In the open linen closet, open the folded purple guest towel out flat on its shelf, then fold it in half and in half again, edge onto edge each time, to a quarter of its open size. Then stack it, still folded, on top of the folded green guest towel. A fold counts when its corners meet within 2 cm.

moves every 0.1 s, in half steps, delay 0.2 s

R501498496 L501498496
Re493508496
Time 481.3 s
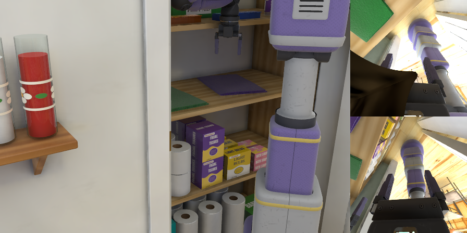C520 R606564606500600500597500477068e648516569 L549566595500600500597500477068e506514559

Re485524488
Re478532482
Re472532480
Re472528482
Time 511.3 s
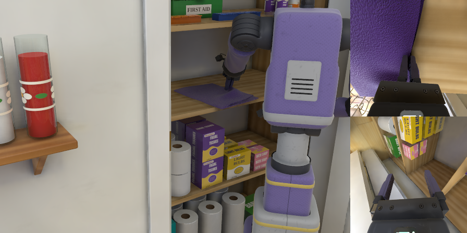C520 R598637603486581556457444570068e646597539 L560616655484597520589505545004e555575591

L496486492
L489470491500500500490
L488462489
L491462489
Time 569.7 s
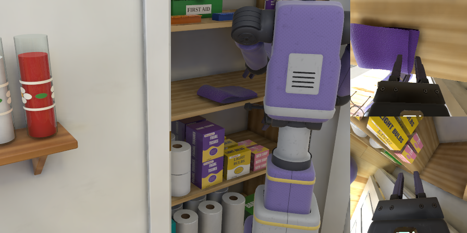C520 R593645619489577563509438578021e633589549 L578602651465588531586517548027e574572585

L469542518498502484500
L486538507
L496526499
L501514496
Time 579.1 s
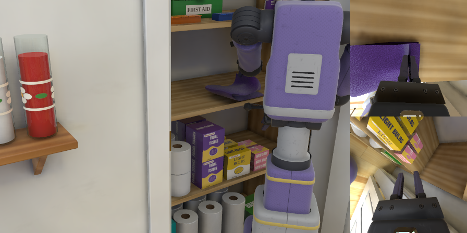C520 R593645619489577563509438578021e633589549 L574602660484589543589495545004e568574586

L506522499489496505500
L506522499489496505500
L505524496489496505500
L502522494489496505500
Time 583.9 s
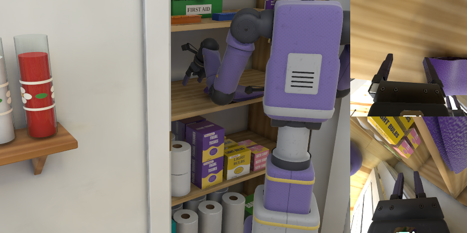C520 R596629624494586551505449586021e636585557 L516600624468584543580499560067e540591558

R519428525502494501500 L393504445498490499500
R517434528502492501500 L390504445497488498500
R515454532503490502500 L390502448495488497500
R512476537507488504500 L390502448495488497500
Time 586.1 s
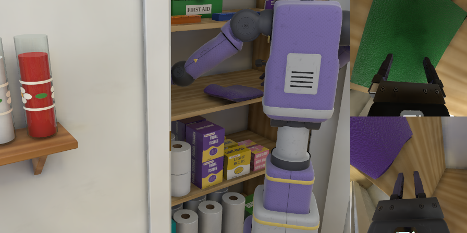C520 R597608657457564563494428569021e635568574 L443609593466588532569500573067e509572550

hold
R503496495
hold
R497494491496506502504 L501500498
R488490482490514508500 L501508498
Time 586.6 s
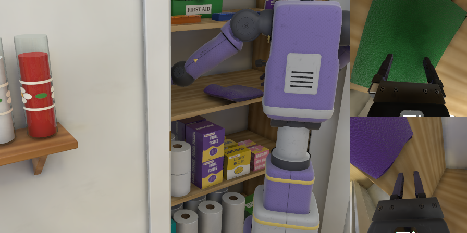C520 R597608656457564563494428569021e636568573 L443609593466588532569500573067e509573550

R480486477482522512510 L501518496
R473484472477528516500 L501524496
R471486468476532518504 L501524496
R471488468475534519500 L501520496
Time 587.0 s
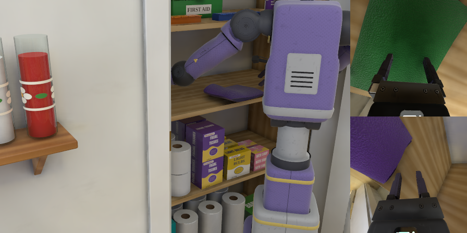C520 R593606653460568562508435576031e635570572 L443613593466588532569500573067e509572550

R471492471474534521504 L501512496
R472498474471534522500 L502504497
R469500474469534525504 L511504502
R467504473468538529500 L525504509
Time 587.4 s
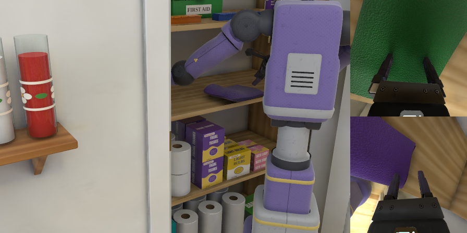C520 R587604647465574558538454581039e631572570 L443616593465588533569500573067e509572551

R472508474468538529503e477494502 L543504519
R477508477469536528500e490488508 L558504529
R483508482476528522500e491490506 L564504533
R487510487484518513500e489494502 L564504533
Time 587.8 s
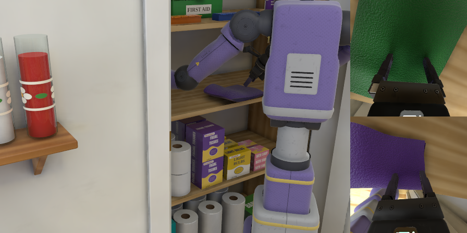C520 R579606642464579549567485573046e625572570 L448616596465588532568501573067e512576551

R491516489492510509500 L564504531
R494522494 L564504531
R498526496 L564504533
R499524497 L564504533
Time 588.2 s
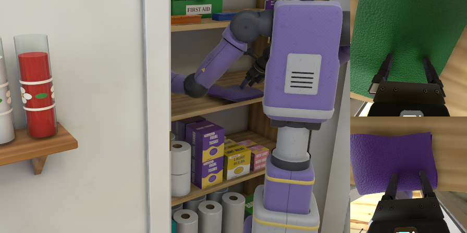C520 R576609640462581545576500564046e623572570 L462616603465588532568501573067e519582551

R502516497 L565504532
R502506497 L565504532
R503504495498502499500 L564504533
R507502490498506499500 L564504533
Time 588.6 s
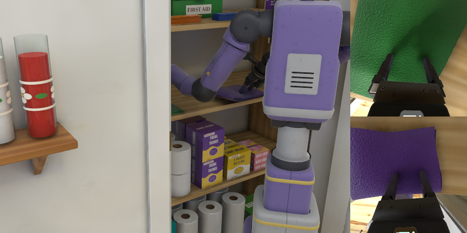C520 R576614640462581545576500565047e622571570 L473616610465588532568501573067e526586553

R510502485500512500500 L564504533
R513502480500516500500 L564504533
R512502479498516499500 L559504530
R511502483498514499500 L549504523
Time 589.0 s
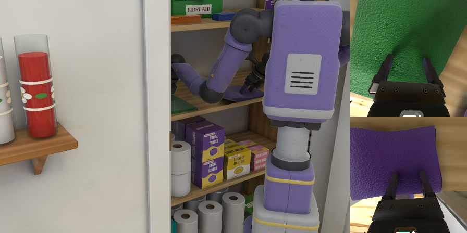C520 R577614639465580548580500560046e622573568 L488616619465588532568501573067e532589556

R509502487500510500500 L533504515
hold
R503494495 L510494499
R504478493 L511478498
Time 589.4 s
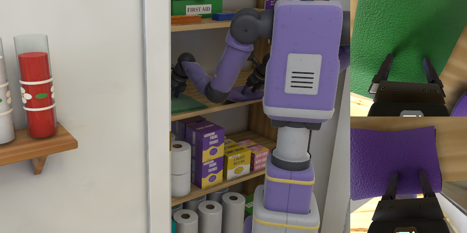C520 R578614636469580551585500552046e624577565 L497616623465588532569500573067e537590559

R506464492 L512466496
R506460492 L511458495
R504468493 L506466494
hold
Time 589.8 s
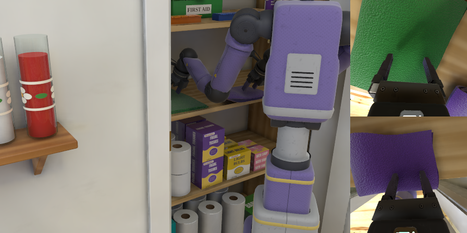C520 R579608635469581550585500552046e625578565 L499611623466588532569500573067e537590560

R499494497 L502496497
hold
R502498497
hold
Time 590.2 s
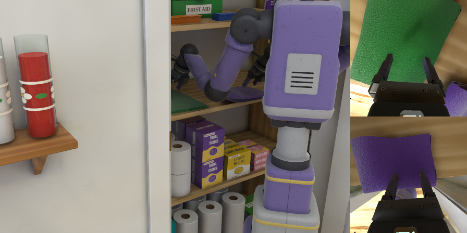C520 R579606635469581550585500552046e625577565 L499608623466588532569500573067e537589561

hold
R503500499
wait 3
R521496480497496491500 L517490497499512504500
R539496463492490480500 L535482495501524510500
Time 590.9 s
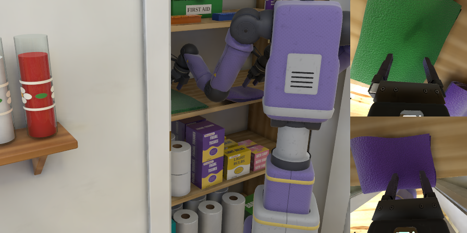C520 R579606635469581550585500552046e625577565 L499608623466588532569500573067e537589561

R550500454491486474500 L552478494500532514500
R557508451493484471500 L564476495498540518500
R555532457495482472500 L567476497498542518500
R549556463497482476500 L569478498498542518500
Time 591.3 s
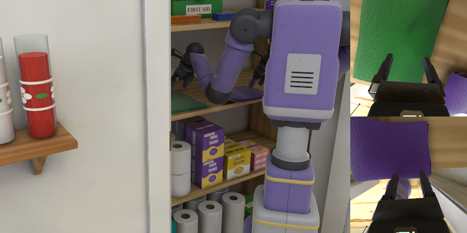C520 R586606629477586545581492558046e630579564 L506605623465586537579506561067e538591557

R538568465501482481500 L570484499497542519500
R528570468504480486500 L572486500497542522500
R522570471510480492500 L574490501497542522500
R518570473515480496500 L575494502496540521500
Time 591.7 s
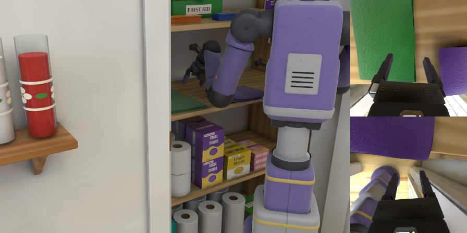C520 R596617621487590541570479569046e638583559 L521600622466582547592520533067e539592553

R515570474516480498500 L577498504494540523500
R515572474517482499500 L579500507493542524500
R514572476519484501500 L581500509495540526500
R514570476519484501500 L583500510495540526500
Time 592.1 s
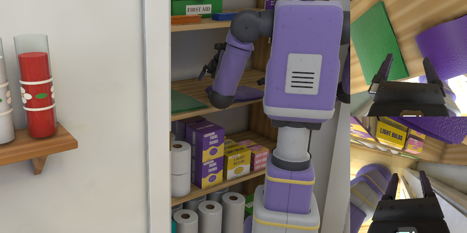C520 R600633616484587547557469576046e644588550 L538599623468577555593537503067e539592552

R512568475516484501500 L583502510492538526500
R511568473516486501500 L585504509491538528500
R510558478516490501500 L585506509488536528500
R505542482513492502500 L584510508487534527500
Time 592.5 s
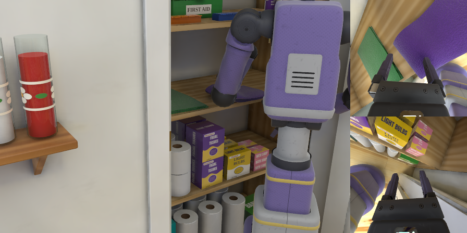C520 R603649610477579556547459578046e646591543 L556600626470574560580554474067e542592557

R503522488 L582520507486530529500
L580532506484528530500
R501500498500500500500 L569532505484524528500
L551528503487518523500
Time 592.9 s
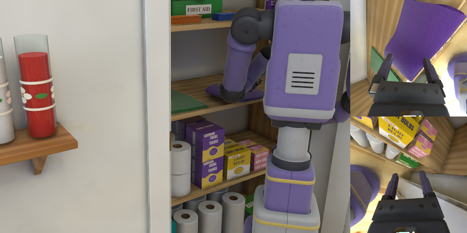C520 R604659607473574562543452577046e643592539 L574603628468573560557566450067e551590565

R499498497 L529516500492510512500
hold
hold
hold
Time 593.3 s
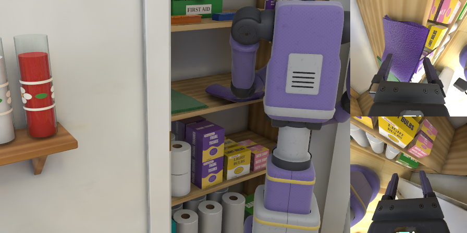C520 R604659607472574562543452577046e643592539 L586609629464573558538568438067e559589569

hold
hold
R498498499 L498500499
R497498501
hold
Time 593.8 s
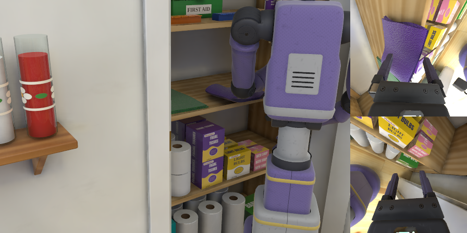C520 R604659607473574562543452577046e643592539 L586609629464573558538568437067e559589569

hold
R499498497
hold
L502510494
L506532487498500499500
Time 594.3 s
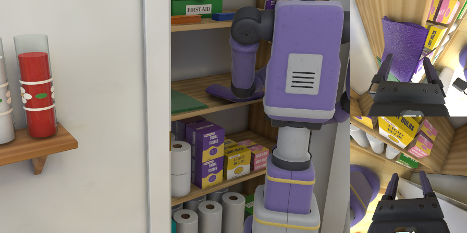C520 R604659607473574562543452577046e642592539 L586609629464573558538568437067e559589569

L506544487
L503544492
L501534496
L498520499
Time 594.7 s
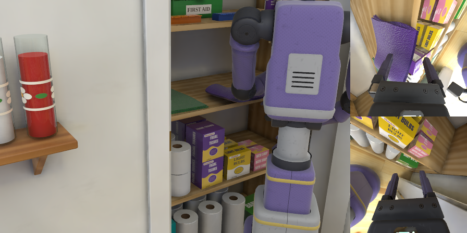C520 R604659607473574562543452577046e642592539 L587616627465574557539567437067e560590567

L496506502498500499489
L494496506
L493492507500500500477
L494490506
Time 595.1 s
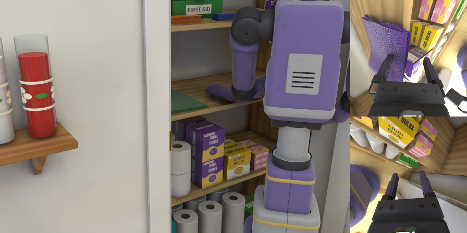C520 R604659607473574562543452577046e642592539 L586620628465574557539567437062e559590566

L495492504500500500487
L493492507
L493492507498500499487
L493492507
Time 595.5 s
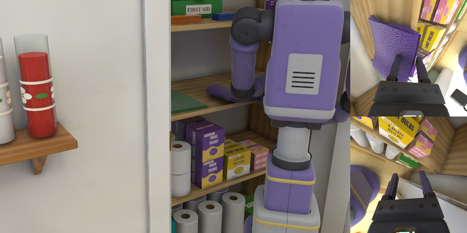C520 R604659607473574562543452577046e642592539 L585618630465574557539567437033e559589567

L494492506500500500490
L493492507500500500490
L494494506498500499492
hold
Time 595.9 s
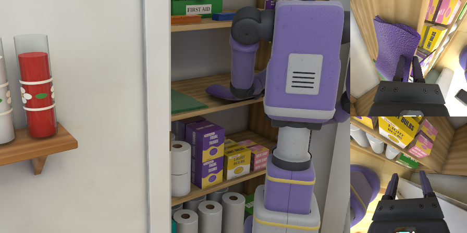C520 R604659607473574562543452577046e642592539 L584616632465574557539567437016e558589568

L497502501500500500500
L498502499500500500494
L498502499500500500494
L498504499500500500495
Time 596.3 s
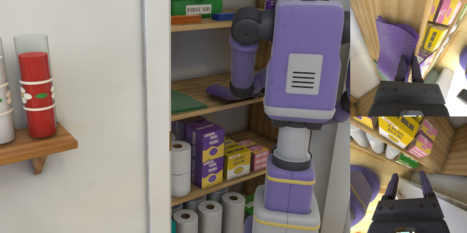C520 R604659607473574562543452577046e642592540 L584615632465574557539567437011e558589569

L498504499498500499495
L497502498498500499495
L497492498503500502500
L498480499508500506500
L498466499512500508500
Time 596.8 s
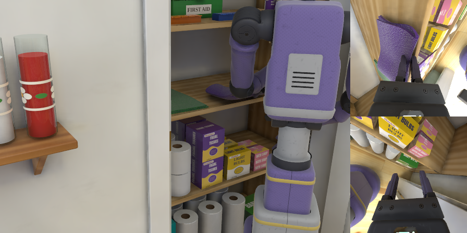C520 R604659607473574562543452577046e642592540 L584615633465574558539567437010e558588569

L497456501515500510500
L497460501515500510500
L498468499513500509500
L498480499
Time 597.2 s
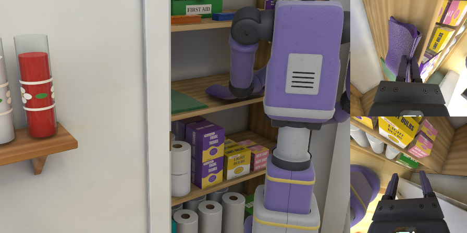C520 R604659607473574562543452577046e642592539 L583608633461567563535574443009e558588570

hold
hold
hold
L501498498502500501500
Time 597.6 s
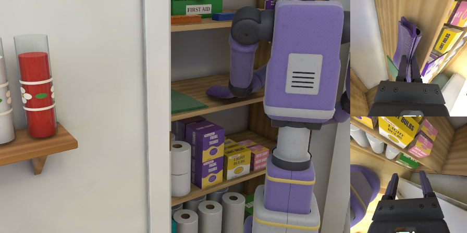C520 R604659607473574562543452577046e642592539 L583604633459562567532578447009e558588570

hold
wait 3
L498474499511502505500
L497446501522504510500
L496428499528506512500
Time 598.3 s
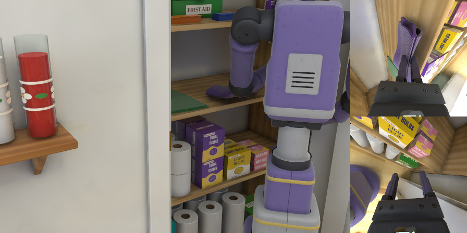C520 R604659607473574562543452577046e642592539 L583604633459562567532579447009e558588570

L490416501529506514500e495498504
L475410505527506513500e497504493
L458416508522506510500e492506487
L445442507514504507500e475504491
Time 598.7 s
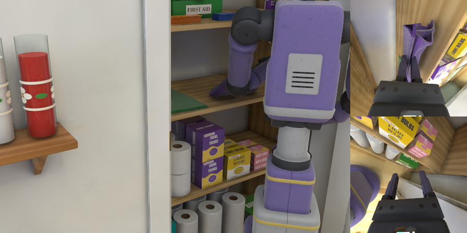C520 R604659607473574562543452577046e642592539 L582589634458545579523589461009e556587571

L436470503
L423486499503498502500
L414492495
L409494492500496500500
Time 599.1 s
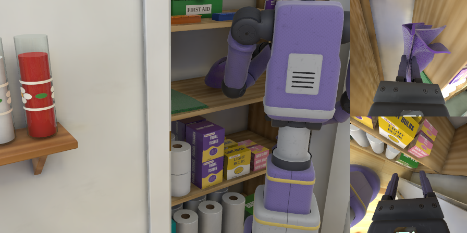C520 R604659607473574562543452577046e642592539 L573577635459535584518594470009e550589569

L407496491
L409496492499498502500
L413498493497496501500
L416498492
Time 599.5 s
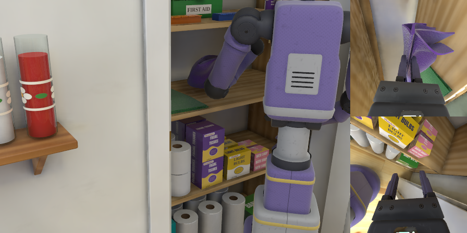C520 R604659607473574562543452577046e642592539 L551576635458535584519593470009e534587563

L415498491499496502500
L415500491497494501500
L416500492497494501500
L430500494497494501500
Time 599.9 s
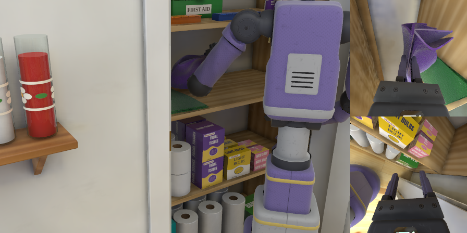C520 R604659607473574562543452577046e642592539 L531576634457537582519593469009e520582555

L447500493
L470500494499496502500
L492498494
hold
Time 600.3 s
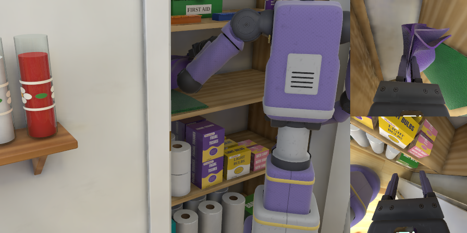C520 R604659607473574562543452577046e642592539 L515576633454539580520592467009e513578549

hold
hold
hold
hold
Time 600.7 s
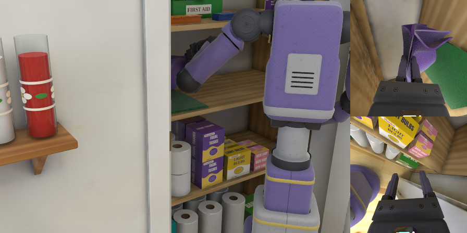C520 R604659607473574562543452577046e642592539 L514576633453539579520592467009e513577548

L502498497
hold
hold
hold
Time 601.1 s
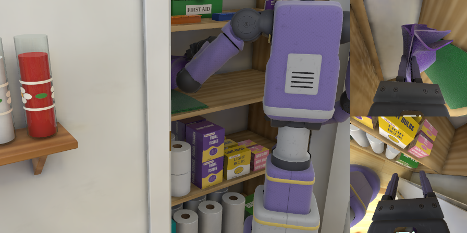C520 R604659607473574562543452577046e642592539 L514576633453539579520592467009e513577548

hold
hold
hold
hold
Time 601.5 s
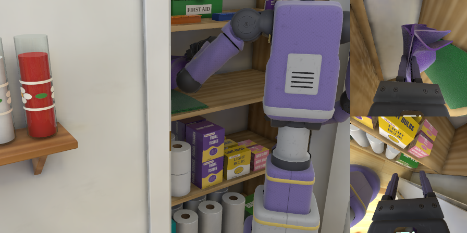C520 R604659607473574562543452577046e642592539 L514576633453539579520592467009e513577548

hold
hold
hold
hold
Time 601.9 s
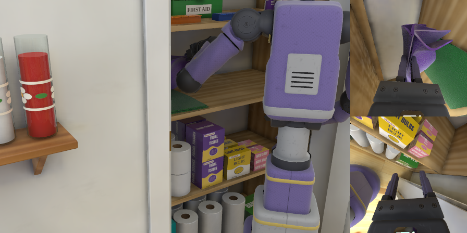C520 R604659607473574562543452577046e642592539 L514576633453539579520592467009e513577548

hold
L489498502
L474500509
L464502514499498502500
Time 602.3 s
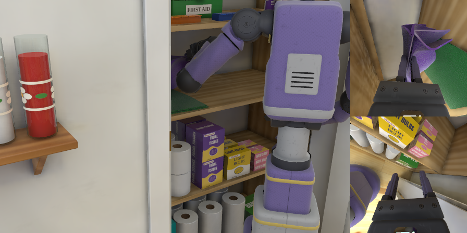C520 R604659607473574562543452577046e642592539 L514576633453539579520592467009e513577548

L458502520
L456504526502498501500
L456506530
L463508526
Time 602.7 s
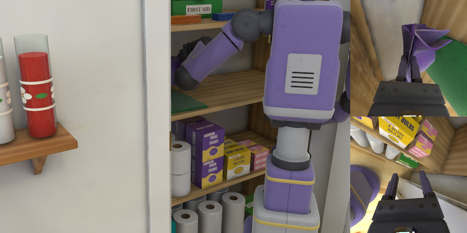C520 R604659607473574562543452577046e642592539 L506577637452539579520592466009e511575549

L474514514500500500500
L494526491497500498500
L513534470495500497500
L521532458493500496500
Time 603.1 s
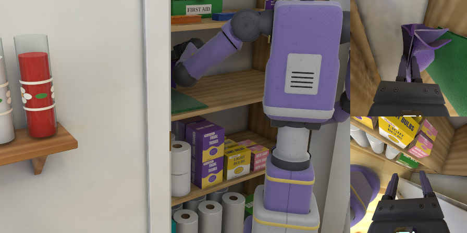C520 R604659607473574562543452577046e642592539 L498580643452539578521592467009e510574552

L522526457492500497500
L522526457492500497500
L522526457493500496500
L522528457493500496500
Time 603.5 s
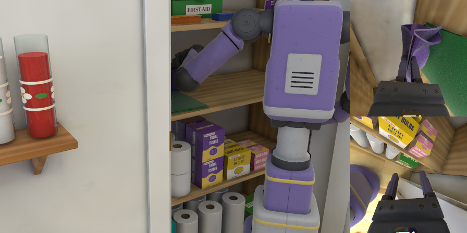C520 R604659607473574562543452577046e642592539 L501587635453544577523590462009e511576545

L521532458495500497500
L518534462497500498500
L517536463497500498500
L518538466
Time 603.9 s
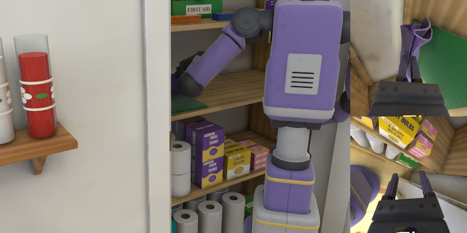C520 R604659607473574562543452577046e642592540 L506594626454548575525588459009e514578537

L517540468
L514542471
L513542473
L511536476
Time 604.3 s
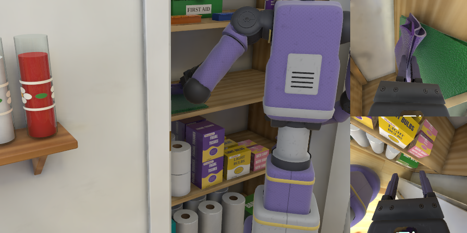C520 R604659607473574562543452577046e642592540 L509601620455550574526587458009e518581529

L509528482
L507514490
hold
hold
